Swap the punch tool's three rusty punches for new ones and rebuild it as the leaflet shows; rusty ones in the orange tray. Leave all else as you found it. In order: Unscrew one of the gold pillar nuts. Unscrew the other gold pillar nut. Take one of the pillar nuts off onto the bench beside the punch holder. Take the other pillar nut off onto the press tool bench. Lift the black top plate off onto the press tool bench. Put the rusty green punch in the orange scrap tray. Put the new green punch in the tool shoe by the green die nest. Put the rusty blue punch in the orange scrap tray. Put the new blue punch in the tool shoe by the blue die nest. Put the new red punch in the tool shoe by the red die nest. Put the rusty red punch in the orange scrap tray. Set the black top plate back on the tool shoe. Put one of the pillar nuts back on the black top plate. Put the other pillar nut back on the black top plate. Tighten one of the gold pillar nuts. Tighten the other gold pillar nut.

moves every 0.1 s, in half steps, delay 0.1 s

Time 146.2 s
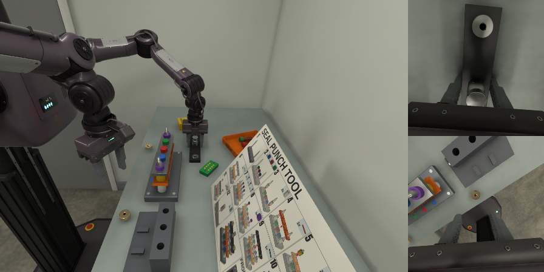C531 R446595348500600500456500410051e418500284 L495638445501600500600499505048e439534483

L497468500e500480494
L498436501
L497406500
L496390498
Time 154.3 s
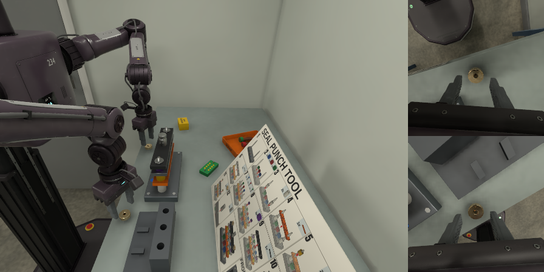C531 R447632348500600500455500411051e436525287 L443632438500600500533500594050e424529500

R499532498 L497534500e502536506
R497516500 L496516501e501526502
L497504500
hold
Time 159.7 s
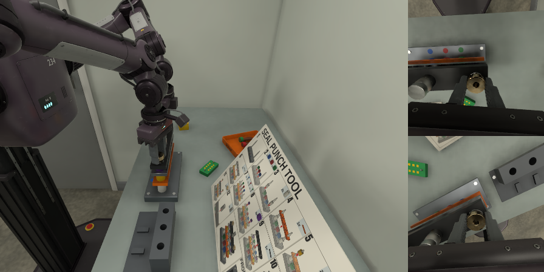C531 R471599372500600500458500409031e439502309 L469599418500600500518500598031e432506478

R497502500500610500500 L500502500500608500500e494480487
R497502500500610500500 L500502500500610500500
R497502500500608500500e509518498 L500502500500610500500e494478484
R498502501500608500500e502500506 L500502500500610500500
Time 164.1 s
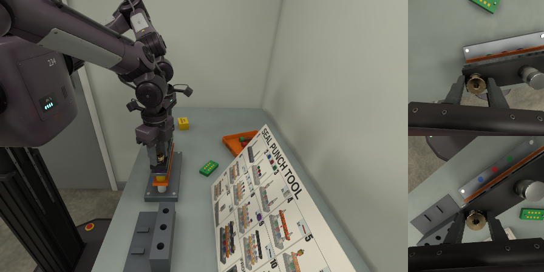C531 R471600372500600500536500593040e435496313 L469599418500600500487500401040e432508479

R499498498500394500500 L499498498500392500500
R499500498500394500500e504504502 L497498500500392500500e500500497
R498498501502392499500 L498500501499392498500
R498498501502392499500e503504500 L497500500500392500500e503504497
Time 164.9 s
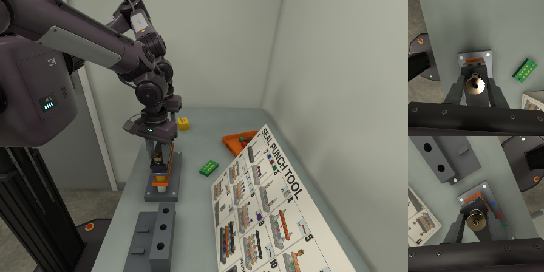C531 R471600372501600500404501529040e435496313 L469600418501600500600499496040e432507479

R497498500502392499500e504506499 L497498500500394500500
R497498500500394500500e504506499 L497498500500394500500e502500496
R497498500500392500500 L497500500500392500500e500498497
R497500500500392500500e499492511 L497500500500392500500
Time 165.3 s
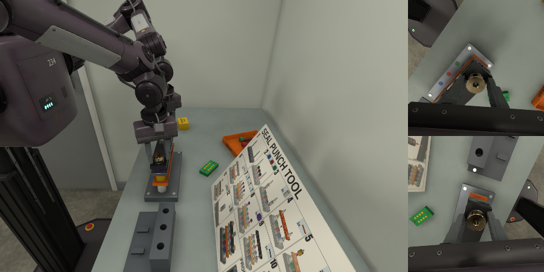C531 R471600372501600500414501449040e435496313 L469599418500600500571500571040e432507479

R497498500500398500460 L498498501499398498460
R497500500500432500500 L498500501499432498500
R497500500500470500500 L497500500500468500500
R497498500500490500500
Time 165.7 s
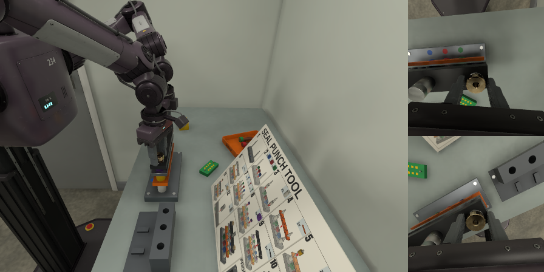C531 R471600372501600500467500405040e434493315 L469600418500600500509500600040e433510480

hold
hold
hold
hold
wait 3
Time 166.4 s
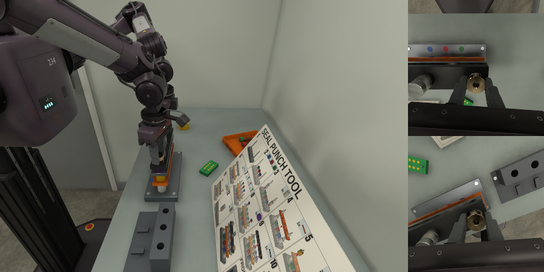C531 R471600372500600500472500404031e434493315 L469600418500600500504500600031e433510480

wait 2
R497496500500546500500 L497498500500546500500e498490491
R497496500500592500500 L497498500500592500500
R497496500500608500500 L497498500500606500500
R497496500500608500500 L497498500500606500500e497480487
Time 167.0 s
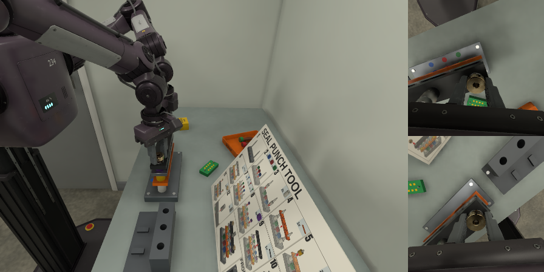C531 R471600372500600500426500433031e436497313 L469600418500600500556500583031e432508479

R497496500500608500500 L498498501500608500500
R497496500500608500500e512520493 L498498501500608500500e496478485
R497496500500608500500 L498498501500608500500
R497496500500608500500 L498498501500608500500
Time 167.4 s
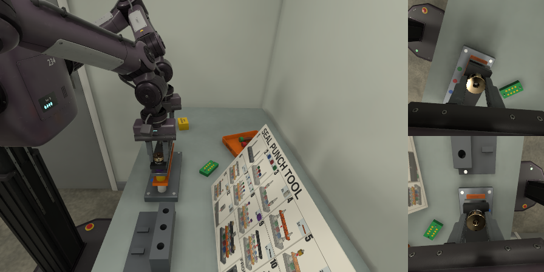C531 R471600372501600500400501510031e438502310 L469600418500600500599500515031e431503477

R497496500500608500500 L500498503502608499500e493478482
R497496500500608500500 L500498503502608499500
R499496498500608500500e509518498 L500498503502608499500
R499496498498608501500 L501498502502606499500e492478478
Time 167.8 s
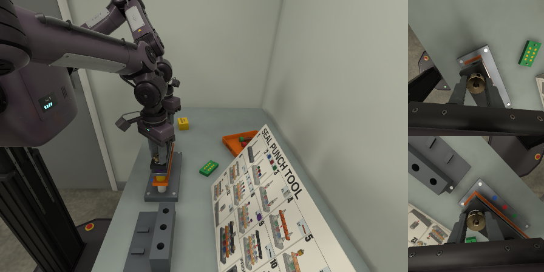C531 R471600372501600500432501573031e440506308 L468600418500600500584500445031e429499475

R499496498500608500500 L501498502502606499500e497488484
R499496498500608500500e501502502 L501498502502608499500
R499496498500608500500e501496504 L501498502502608499500e505500496
R499496498500608500500e500496506 L503498500502608499500
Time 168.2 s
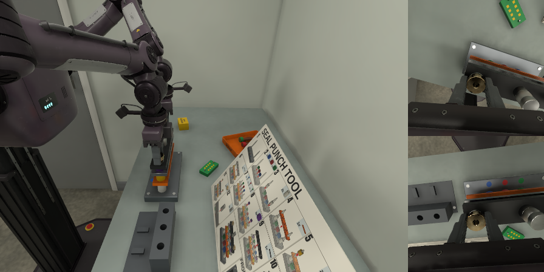C531 R471600372501600500508500600031e441508307 L468600418500600500517500401031e427496472

R499496498500608500500e500496506 L503498500500608500500e506504498
R499496498500608500500 L503498500500608500500e506506500
R499496498500608500500e501498504 L502498499502608499500e504506499
R499496498500608500500e500496506 L502498499499608498500
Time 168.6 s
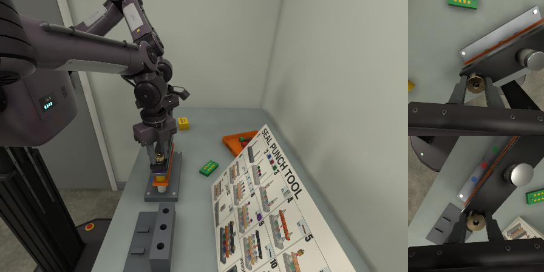C531 R471600372501600500579499562031e441508307 L468600418500600500439500421031e428496473

R499496498500608500500e501502502 L502498499500608500500e503502497
R499496498500608500500e501498504 L502498499502608499500e506506498
R497496497500608500500 L500498497499608498500
R497496497500608500500e501500504 L500498497500608500500e502500496
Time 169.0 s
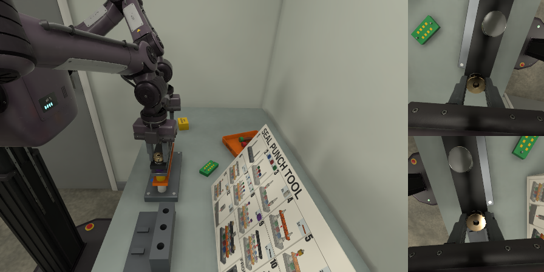C531 R471600372501600500599499484031e441508307 L469600418500600500400500491031e428496473

R497496497500608500500e498492507 L500498497500608500500
R497496497500608500500 L500498497500608500500e506506500
R497496497501608502500 L499498498500608500500
R497496497501602502515e507516499 L499498498500602500515
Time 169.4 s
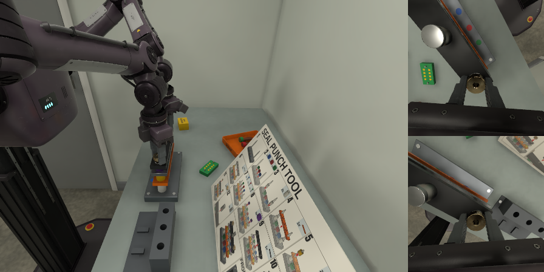C531 R471600372501600500546499411031e442510306 L469600418500600500434500575031e427495472

R496496498500568500509 L499498498500568500509
R496496498500532500500e500496506 L499498498500530500500
L497498500500510500500
R496496498500494500500 L496498501500494500500
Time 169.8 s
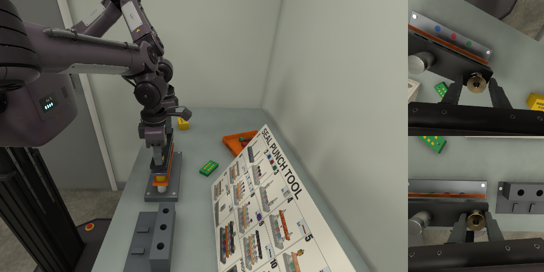C531 R471600372501600500514500401040e442510306 L469600418500600500462500592042e426494471

R497500500501454502500e495482510 L497500500500454500500
R498500501500412500500 L499500498500412500500
R498498501500394500500 L497500500500396500500
R497498500500392500500 L498498501500394500500
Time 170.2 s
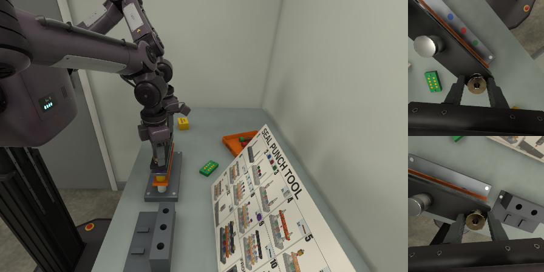C531 R471600372501600500556500417040e440506307 L469600418500600500425500566040e428496472

R497500500500392500500 L498498501500392500500
R497498500500392500500 L497498500500392500500e511520509
R497498500500392500500 L497498500502392499500
R497498500500392500500e492478515 L497498500500392497500
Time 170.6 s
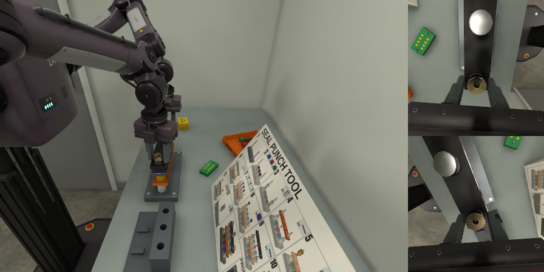C531 R471600372500600500599500486040e439503309 L469600418500600500401500490040e430501476

R497500500502394499500 L497500500499392498500
R497498500502392499500e490478516 L497500500500392500500
R497498500500392500500 L497500500500394500500
R500498500499392498500 L497498500500392500500e508518504
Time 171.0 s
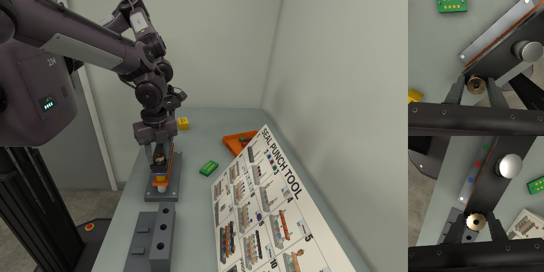C531 R471600372500600500578500563040e437498312 L469600418500600500440500420040e432506478

R497498500502392499500e495492510 L497498500500392500500e503504497
R497498500502394499500e503506497 L497498500500392500500e500498494
R499498498502392499500 L499498498500392500500
R499500498500392500500e505504503 L499498498500392500500e502500496
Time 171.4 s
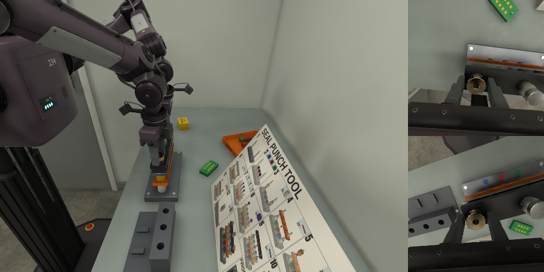C531 R471600372501600500506500600040e435496313 L469600418500600500519500402040e432507479

R497498500500392500500 L497500500500392500500e500496494
R497498500500392500500e504504502 L497500500502394499500e503502497
R497498500500392500500 L497498500502394499500e503500495
R497500500500392500500e506506500 L497498500500392500500e503502497
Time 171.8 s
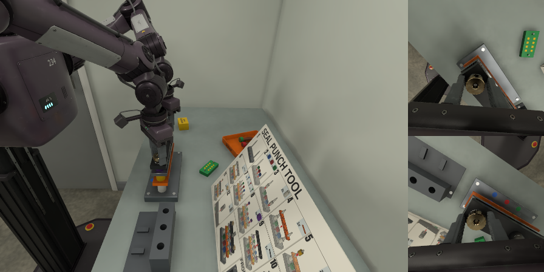C531 R471600372500600500431500572040e435496313 L469600418500600500585500447040e432508479

R497498500502392499500 L497498500500392500500e502502499
R498500501500394500500e504504502 L497500500500392500500e502500496
R497498500500392500500 L497500500500392500500
R497498500500392500500e504502502 L498498501500392500500e503500497
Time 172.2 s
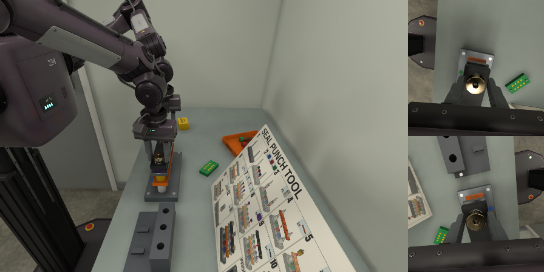C531 R471600372501600500400501498040e435496314 L469600418500600500596500527040e432507479

R499498498500392500500 L499498498499392498500e500496494
R499500498500392500500 L497498497499392498500
R497498500500392500500 L497500500500392500500e504506499
R496498501500400500460 L498498501500398500460e502496493
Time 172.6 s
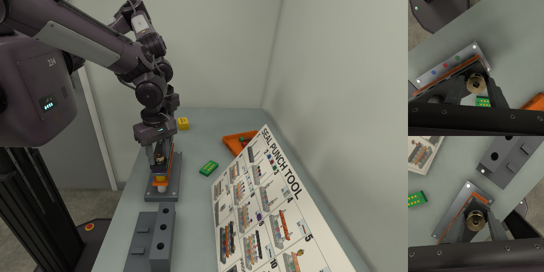C531 R471600372501600500434500425040e434494315 L469600418500600500546500589040e433509479

R497498500500432500500 L497498500500432500500
R499500498500468500500 L497500500500468500500
hold
hold
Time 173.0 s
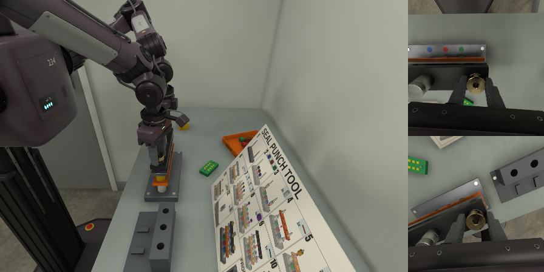C531 R471600372501600500471500404032e432491318 L469600418500600500504500600031e433509479

R499498498500500500500
hold
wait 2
R497498500500546500500 L499498498500546500500e498488494
R497498500500592500500 L499498498500592500500
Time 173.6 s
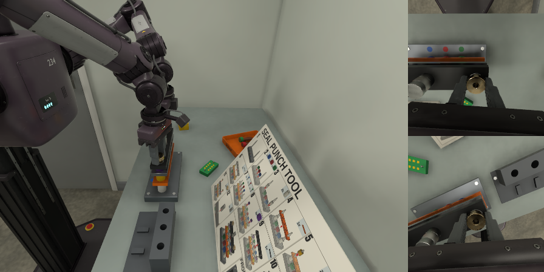C531 R471600372501600500467500406031e432491318 L469600418500600500509500600031e433509479

R497498500500606500500 L497498500500608500500
R497498500500608500500 L498498501500608500500e494480487
R497498500500608500500 L498498501500608500500
R499498498500608500500 L498498501500608500500e493478485
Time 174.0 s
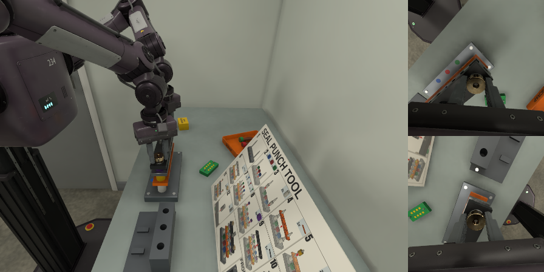C531 R471600372501600500405501469031e436497313 L469600418500600500584500554031e431504477

R499498498500608500500 L498498501500608500500
R499498498500608500500 L498498501500608500500
R499498498500608500500e512520493 L498498501500608500500e493476482
R499498498500608500500 L500498500500608500500
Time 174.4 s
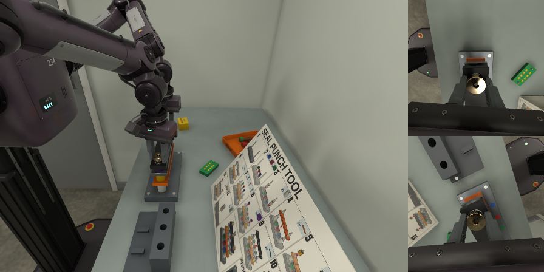C531 R471600372501600500408501540031e438501310 L469600418500600500599500484031e429500475

R499498498500608500500 L501498502500608500500
R499498498500608500500 L501498502502608499500e498496491
R499498498500608500500e509520498 L501498502502608499500
R499498498500608500500 L501498502502608499500e503502497
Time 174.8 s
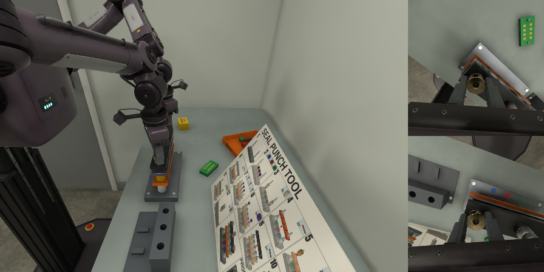C531 R471600372501600500467500594031e440506308 L468600418500600500555500417031e428496473

R499498498500608500500e504506502 L501498502502608499500
R499498498500608500500e500498503 L501498502500608500500e504504499
R499498498500608500500 L502498499500608500500e506506500
R499498498500608500500e501500502 L502498499502608499500e504506499
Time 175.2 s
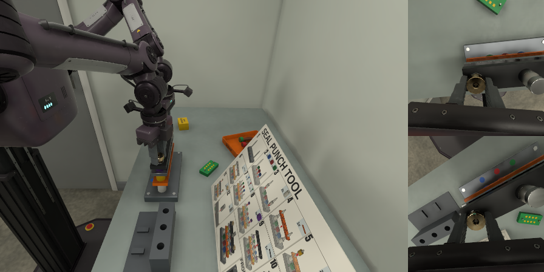C531 R471600372501600500547500588031e441508307 L468600418500600500476500403031e428496473

R499498498500608500500e501498504 L502498499502608499500
R499498498500608500500e503502503 L502498499500608500500e504502499
R499498498500608500500e501498504 L502498499500608500500
R499498498500608500500e501502502 L502498499500608500500e502502499
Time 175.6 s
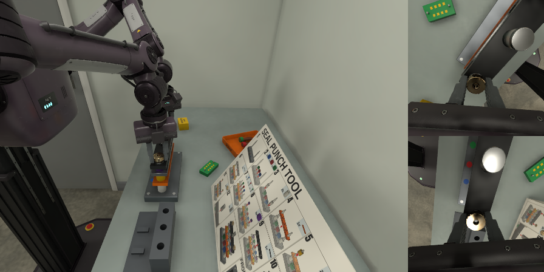C531 R471600372501600500599499515031e441508307 L468600418500600500408500461031e428496472

R499498498500608500500e501500504 L502498499500608500500
R499498498500608500500e500498503 L500498497500608500500e504504502
R499498498500608500500 L500498497500608500500
R499498498500608500500e500498503 L499498498500608500500
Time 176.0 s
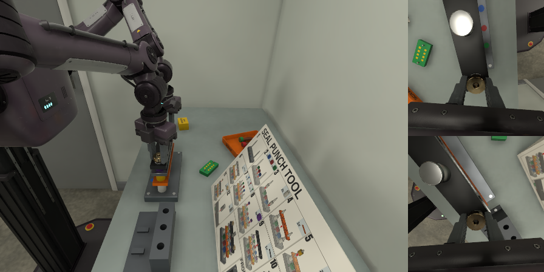C531 R471600372501600500584499445031e441508307 L469600418500600500405500532031e428496472

R499498498500608500500e500494506 L499498498500608500500
R499498498500600500514 L499498498500602500515
R499498498500568500509 L499498498500568500509
R499498498500532500500 L499498498500532500500
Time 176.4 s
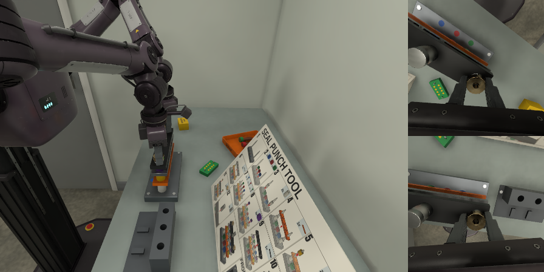C531 R471600372501600500523500403031e442509307 L469600418501600500454500589031e426492469

hold
R499498498500494500500 L499498498500494500500
R497500500500454500500e496488508 L497498500500454500500
R496500501500412500500 L496498501500414500500
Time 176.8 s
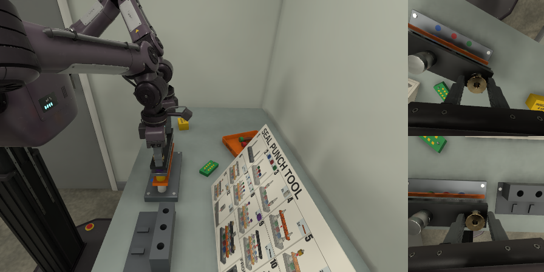C531 R471600371501600500521500402040e442510306 L469600418500600500455500589040e425492469

R496498501500394500500 L497500503500394500500
R496498501500392500500e493478511 L498500501500392500500
R497498500500392500500 L497500500500392500500
R497498500500392500500 L497498500500392500500
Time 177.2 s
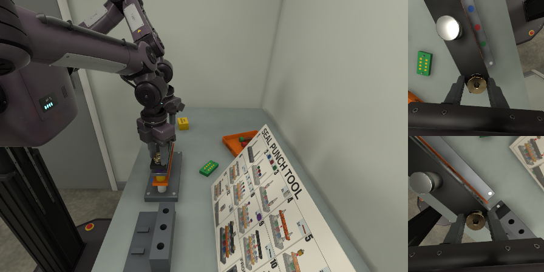C531 R471600372501600500590499456040e440504309 L469600418500600500402500521040e429498473

R497500500500392500500e492480515 L497498500500392500500
R497500500500392500500 L497498500500392500500
R497498500500392500500e490478516 L497500500502392499500e509520508
R498498501500392500500 L498500501502392499500
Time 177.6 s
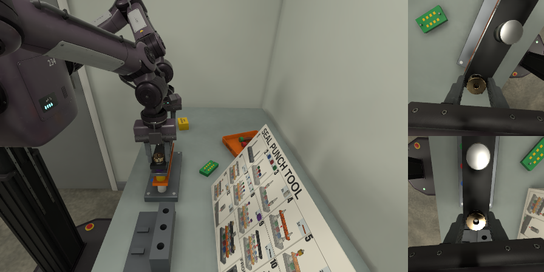C531 R471600372500600500596500526040e438501310 L469600418500600500413500450040e430502476

R497498500502394499500 L497498500500394500500
R499498498502394499500 L499498498499394498500e509518508
R499498498500392500500e498492510 L499500498500392497500
R497498500500392500500 L497500500500392500500
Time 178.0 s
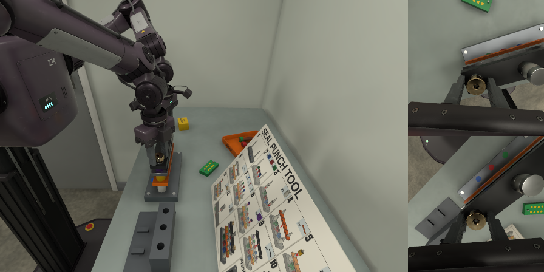C531 R471600372501600500546500589040e436496313 L469600418501600500477500403040e432506478

R497500500500392500500e504504502 L497498500500392500500e503504497
R498498501500392500500 L497498500500392500500e502496493
R497498500500392500500e503504500 L497498500500392500500e503504497
R497498500502392499500 L497500500500392500500e502500496
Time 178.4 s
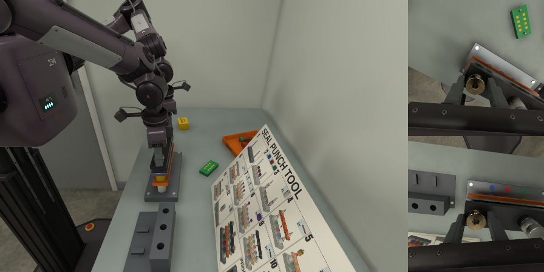C531 R471600372500600499466501594040e435495314 L469600418500600500557500418040e432508479

R497500500502392499500e504506499 L497500500500392500500
R499498498500392500500 L497498500500394500500e503500497
R499498498500394500500e506506500 L497498500500394500500e502496496
R497498500500394500500 L497498500500392500500
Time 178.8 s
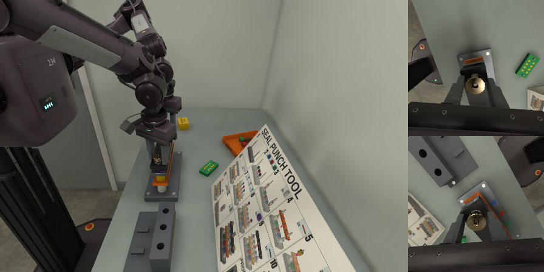C531 R471600372501600500407501538040e435495314 L469600418500600500599500485040e432508479

R497500500500392500500e504506502 L497500500500392500500e502500496
R498498501500392500500 L497500500500392500500
R497498500500392500500e503504503 L499498498500392500500e503504497
R497498500500392500500 L497498500500392500500e500494494
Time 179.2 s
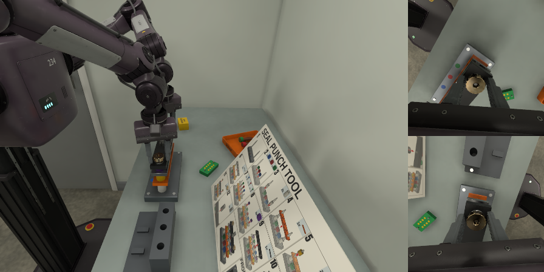C531 R471600372501600500409501458040e435495314 L469600418500600500578500563040e433508479

R497500500500392500500 L499496498500392500500
R497498500500398500460 L497498500500400500460e507514502
R497500500500432500500 L498500501500432500500
R499498498500470500500 L498500501500468500500
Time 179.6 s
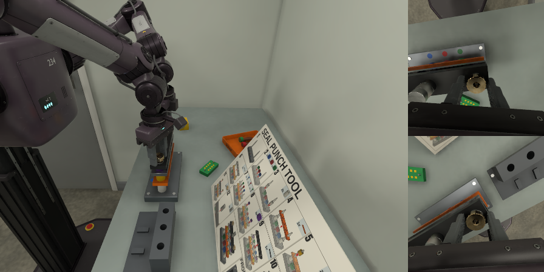C531 R471600372501600500464500407040e434493316 L469600418500600500512500599040e433509479

R497498500500490500500 L497500500
hold
hold
hold
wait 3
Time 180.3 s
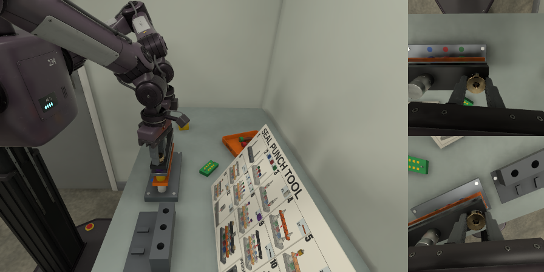C531 R471600372501600500471500404031e433492316 L469600418500600500504500600031e433510480

hold
L496498498
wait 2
R497500500500546500500 L494498500502544499500
R497500500500592500500 L494498500502590499500e495482491
R497500500500608500500 L494498500500608500500
R497500500500608500500 L496498501500610500500e494478487
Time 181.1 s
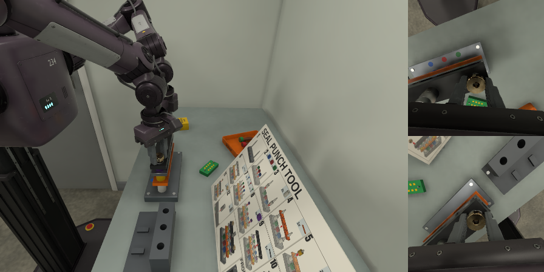C531 R471600372501600500426500433031e435496314 L469600418500600500555500584031e432507479

R497500500500608500500 L496498501500610500500
R497500500500608500500 L496498501500610500500
R497500500500608500500 L497498503500608500500e494478484
R497500500500608500500 L497498503500608500500
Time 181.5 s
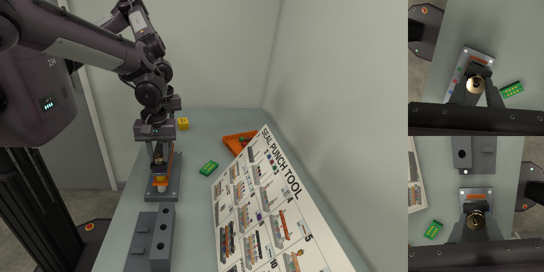C531 R471600372501600500400501499031e438500311 L469600417500600500597500525031e431504477

R497500500500608500500 L497498503502608499500
R499500498500608500500e510520494 L497498503502608499500e493478482
R499500498500608500500 L498498501502608499500
R499500498500608500500 L500498503502608499500
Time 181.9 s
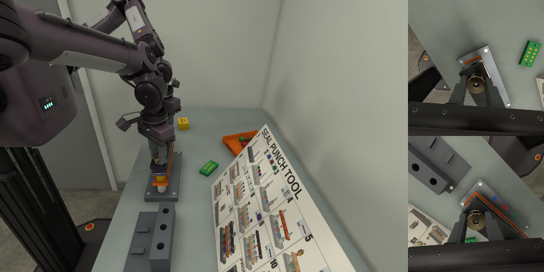C531 R471600372501600500432501573031e440505309 L468600418500600500584500446031e429499474

R499500498500608500500 L500498503500608500500e498494491
R499500498500610500500e503506500 L500498503500608500500e500500494
R499500498500608500500e498496504 L501498502502608499500e503504497
R499500498500608500500 L500498500502608499500
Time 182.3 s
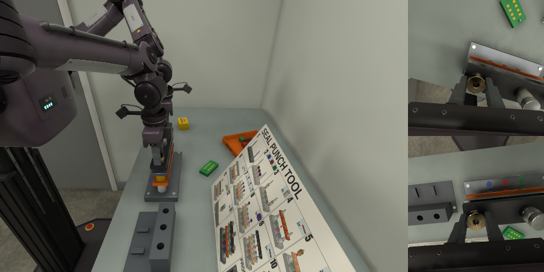C531 R471600372501600500508500600031e441508307 L468600418500600500517500401031e428496473

R499500498500608500500e503500503 L500498500500608500500e505500496
R499500498500608500500e501496504 L500498500500608500500
R499500498500608500500e501504502 L502498499500608500500e504504499
R499500498500608500500e501500504 L500498497500608500500
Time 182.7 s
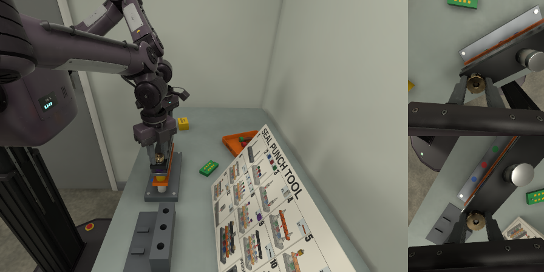C531 R471600372501600500579500562031e441508307 L468600418500600500439500421031e428496472

R499500498500608500500 L500498497500608500500e504504499
R499500498500608500500e503500503 L500498497500608500500
R499500498500608500500e500496506 L500498497500608500500e504506502
R499500498500608500500 L497498497500608500500
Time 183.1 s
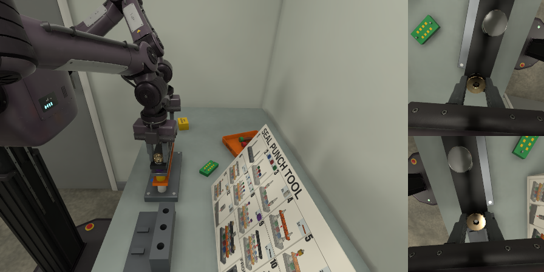C531 R471600372501600500599499484031e441508307 L469600418500600500400500491031e428496472

R499500498500608500500e501500502 L497498497500608500500e504506499
R497500497500608500500e501496504 L497498497500608500500
R497500497500608500500 L497498497500608500500
R497500497500602500514 L497498497500602500514
